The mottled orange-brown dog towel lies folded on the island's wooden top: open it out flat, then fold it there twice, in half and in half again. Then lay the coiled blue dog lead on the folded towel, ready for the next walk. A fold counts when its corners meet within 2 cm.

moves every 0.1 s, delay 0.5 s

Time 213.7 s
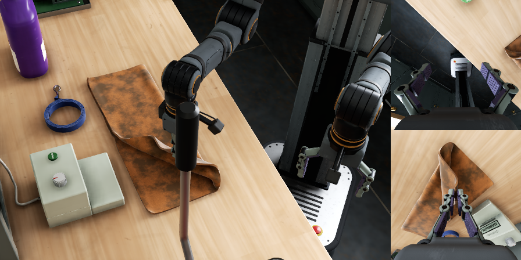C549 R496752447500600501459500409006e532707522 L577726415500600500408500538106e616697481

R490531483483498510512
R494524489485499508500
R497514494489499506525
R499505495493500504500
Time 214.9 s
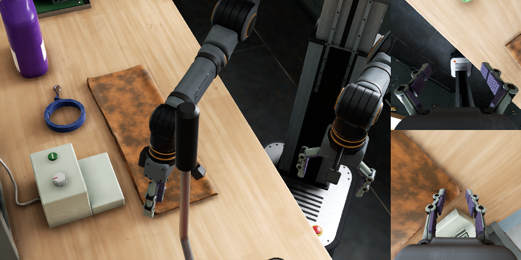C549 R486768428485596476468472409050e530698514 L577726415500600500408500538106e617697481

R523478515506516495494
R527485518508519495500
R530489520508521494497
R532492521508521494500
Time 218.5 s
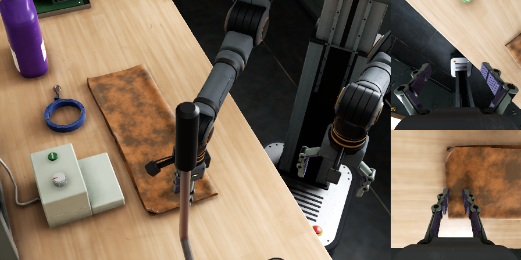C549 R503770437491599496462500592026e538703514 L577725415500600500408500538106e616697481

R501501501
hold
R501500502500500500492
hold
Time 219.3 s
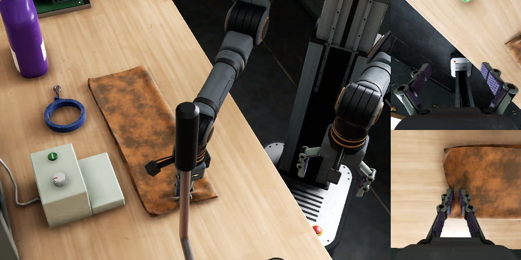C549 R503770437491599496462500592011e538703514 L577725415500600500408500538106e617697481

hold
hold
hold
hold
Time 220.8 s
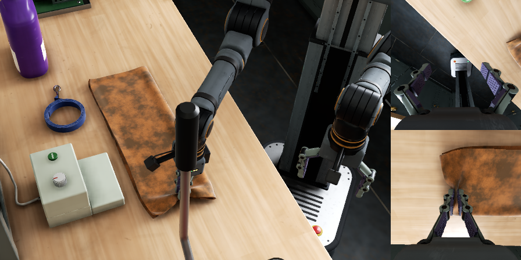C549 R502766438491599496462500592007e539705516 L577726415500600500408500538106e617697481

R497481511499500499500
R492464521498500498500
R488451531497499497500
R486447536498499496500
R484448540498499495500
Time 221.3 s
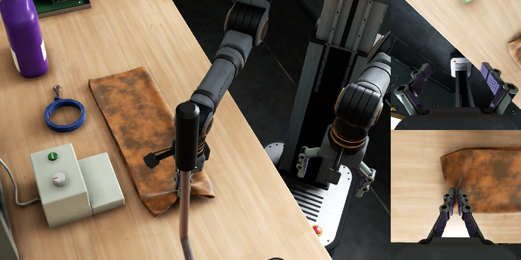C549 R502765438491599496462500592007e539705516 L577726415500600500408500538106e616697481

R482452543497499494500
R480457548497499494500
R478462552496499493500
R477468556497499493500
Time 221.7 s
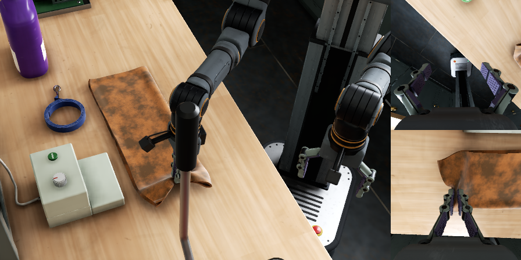C549 R498751446493599492462504592007e536709523 L577725415500600500408500538106e616697481

R475473559497499492500
R474479561497499491500
R473484562497499491500
R473489562498499490500
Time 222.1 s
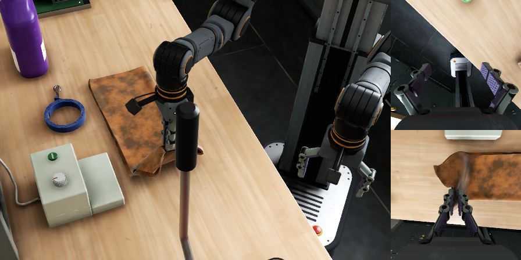C549 R492740458498599489461510592007e526712534 L577726415500600500408500538106e617697481

R474493562499500489500
R474498563499500488500
R474503562500500487500
R474508562501500486500
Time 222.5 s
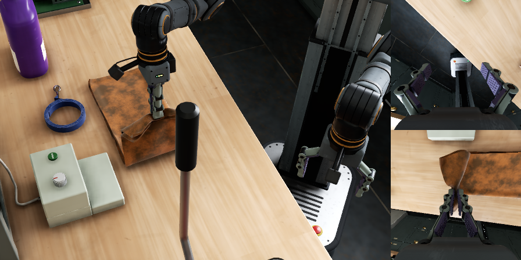C549 R484733476506599485462516591007e509707554 L577726415500600500408500538106e617697481

R473512560501500485500
R473517558501500485500
R473522556500500486500
R475528554498500488500
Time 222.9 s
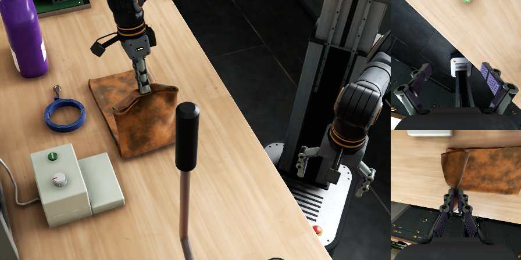C549 R475733494517597484463521590007e495690578 L577726415500600500408500538106e617697481

R478533552496501490500
R482533546495502494500
R487532538495502498500
R490530530495502502500
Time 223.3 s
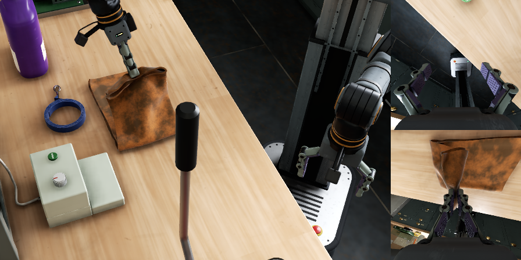C549 R465739513534593486467526591006e490673589 L577726415500600500408500538106e617697481

R493530526495502504500
R494530523495502506500
R494531522495502507500
R494531522495501507500
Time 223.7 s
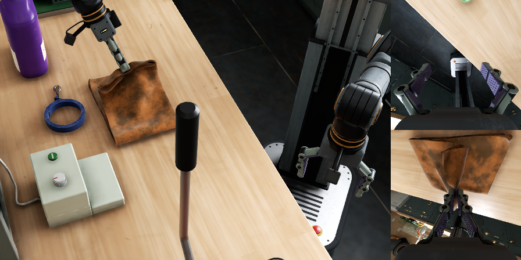C549 R459750527541589480470533589006e491670591 L577725415500600500408500538106e617697481

R494530521496501506500
R497522516497501504500
hold
R501504504
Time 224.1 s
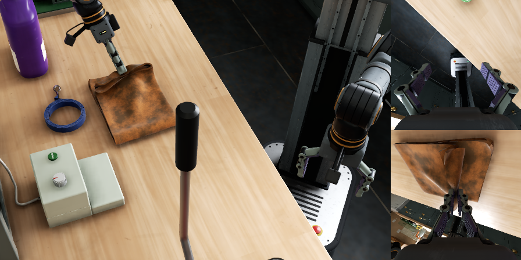C549 R457759532536590475470536588006e491669594 L577726415500600500408500538106e617697481

hold
hold
hold
hold
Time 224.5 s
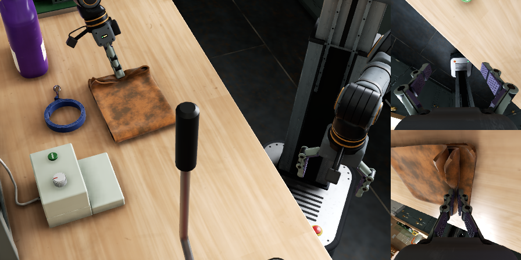C549 R455767538532590471469539587006e493673596 L577725415500600500408500538106e617697481

hold
hold
R503498502
hold
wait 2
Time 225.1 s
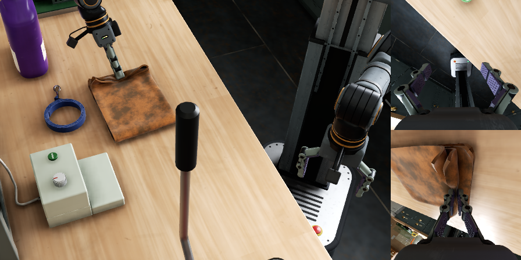C549 R455767538532590471469538587006e493674596 L577726415500600500408500538106e617697481

hold
R502497500500500500503
R503496499500500500512
R503496498
R503496499501500500523
R500495506501500499500
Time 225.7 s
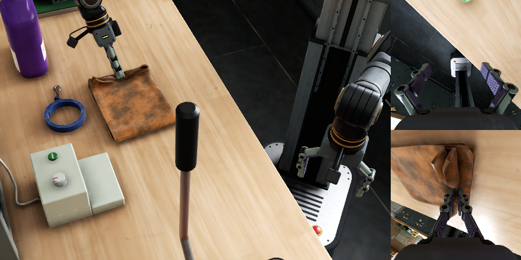C549 R455767538531590471469538587006e493673596 L577726415500600500408500538106e617697481

R497493514501500499514
R493491521501500499500
R491490525501500499500
R491487526502500498500
R492482524503499496500
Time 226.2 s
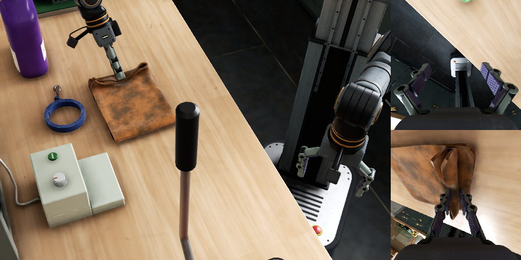C549 R455767537532591472469538587033e493673596 L577726415500600500408500538106e617697481

R495472515506498494500
R498464503510496493500
R502462490515495496500
R505465483518494501500
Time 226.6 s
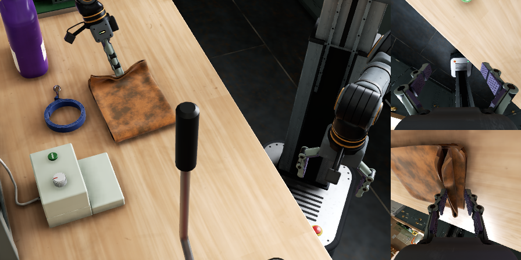C549 R452765543533590473470537588040e492668595 L577726415500600500408500538106e617697481

R505474484515495503500
hold
hold
hold
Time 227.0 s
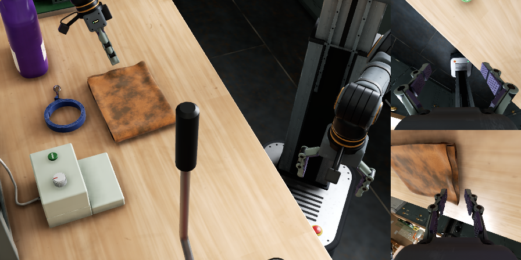C549 R450756546539590482469532590040e491668593 L577725415500600500408500538106e617697481

hold
hold
R500498495502507502500
R497499489503514503500
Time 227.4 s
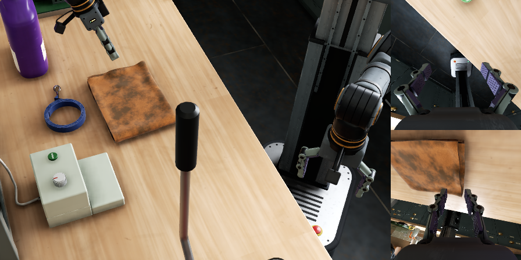C549 R450750542538593495465519592040e490670591 L577726415500600500408500538106e617697481

R494499484504520504500
R492500482505523505500
R491500482505524505500
R492500481505524505500
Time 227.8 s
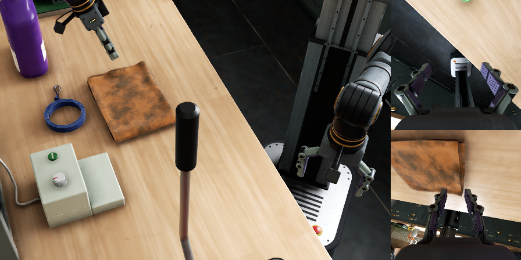C549 R450750541537593495466518592040e490670591 L577726415500600500408500538106e617697481

R492500481505524505500
R492500481505523505500
R492500480505523506500
R491499480505523506503
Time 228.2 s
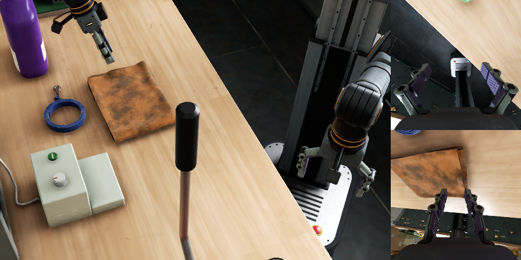C549 R448750537533594493483513598040e491674590 L577726415500600500408500538106e617697481

R491499480505524506500
R491500480505524505500
R492500480505524505500
R492500480505523505496
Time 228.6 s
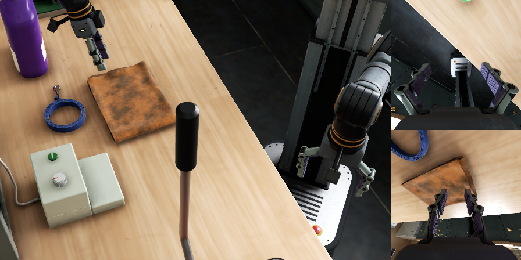C549 R445751531526596491508507599040e492679587 L577726415500600500408500538106e617697481

R492500480505523506500
R492500480505523506500
R492500480505524506506
R491500480505524505500
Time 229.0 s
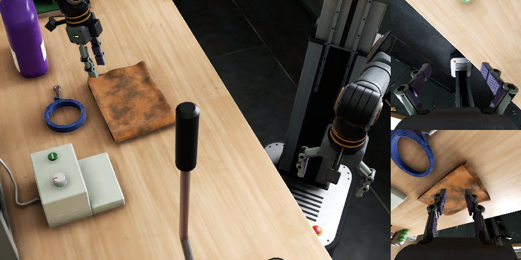C549 R441751524518598491532503595043e493685581 L577726415500600500408500538106e617697481

R491500480505523505500
R491500480505523505500
R491500480505523506500
R492500480505522506500
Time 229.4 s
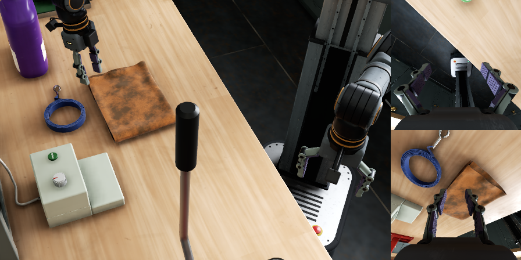C549 R438752517510599493557500582040e494689575 L577726415500600500408500538106e617697481

R495499485504516504500
R498499492502510503500
hold
hold
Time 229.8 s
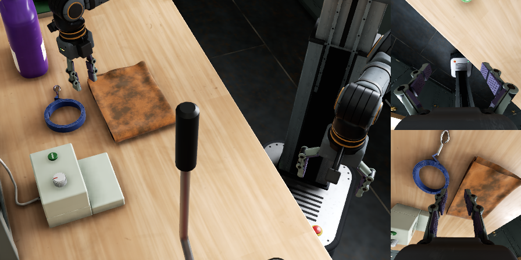C549 R435752511504600497576499565039e495693565 L577726415500600500408500538106e617697481

hold
R502498501
R502501500500500500497
R502517501
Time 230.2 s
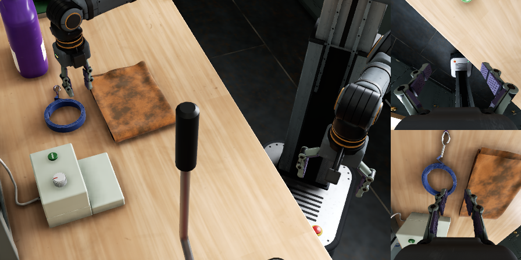C549 R433753507500600500584500554039e496694559 L577726415500600500408500538106e617697481

R501534501
R501542502500500500507
R502540502
R502533501
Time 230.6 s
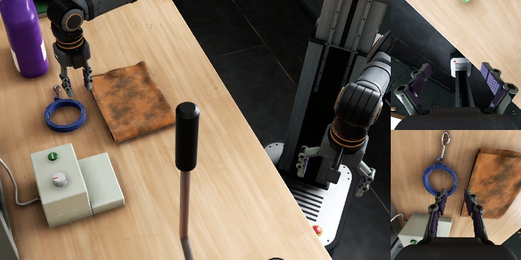C549 R433753507500600500585500553039e496694559 L577726415500600500408500538106e617697481

R502527501
R503518501
hold
R502503501
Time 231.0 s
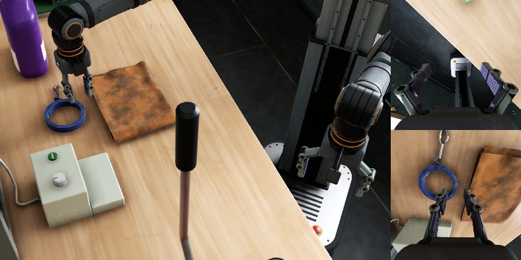C549 R433762507501600500585499553036e498695554 L577726415500600500408500538106e617697481

R502500501500500500487
hold
hold
hold
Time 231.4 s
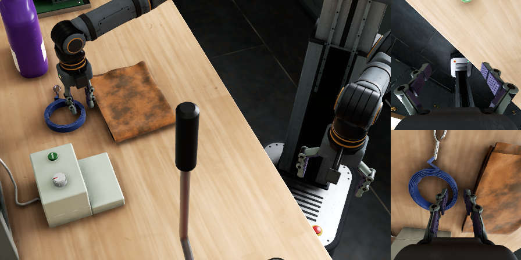C549 R433771507500600500585500553036e499696551 L577726415500600500408500538106e617697481

hold
R502498501500500501489
hold
R502499501
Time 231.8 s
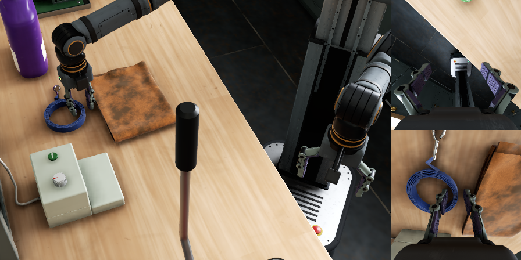C549 R433771507501600500585499553024e499696551 L577726415500600500408500538106e617697481

hold
R502499501500500500491
R502500501500500500491
R502500501500500500491
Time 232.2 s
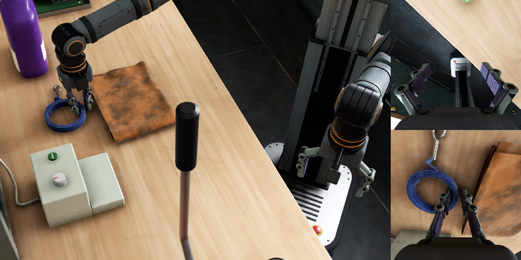C549 R433771507500600500585500553017e499696551 L577726415500600500408500538106e617697481

hold
hold
hold
R502494501
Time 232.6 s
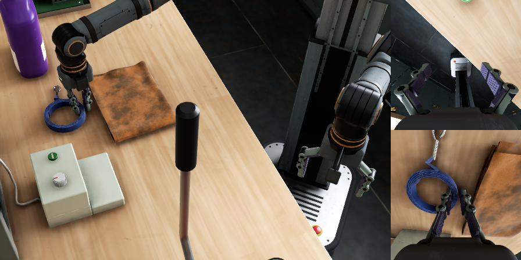C549 R433771507500600500585500553017e499696551 L577726415500600500408500538106e617697481

R502484501
R502473501
R503464502
R503467502
R503477502
hold
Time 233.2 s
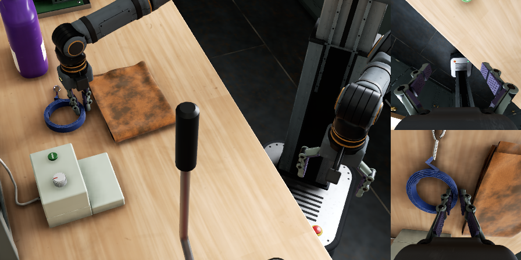C549 R433771507500600500585500553017e499696551 L577726415500600500408500538106e617697481

hold
hold
hold
R502497501
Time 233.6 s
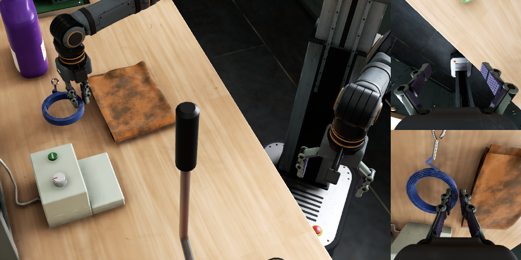C549 R433761507500600500585500553017e498695556 L577725415500600500408500538106e617697481

hold
hold
hold
hold
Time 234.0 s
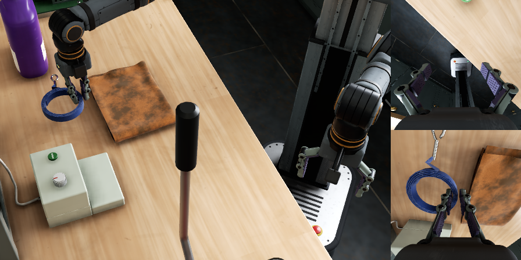C549 R433761507500600500585499553017e498695556 L577726415500600500408500538106e617697481

R520494503
R538490506
R556488510
R565489513
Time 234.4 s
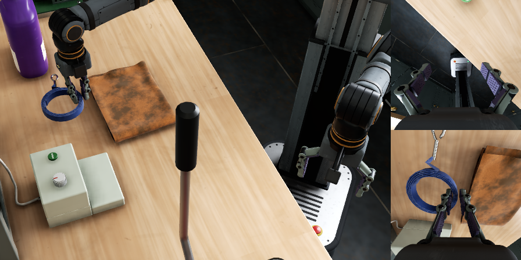C549 R433761507500600500585500553017e498695556 L577726415500600500408500538106e617697481

R566492512
R565496511
R562500510
R560502510
R557505510
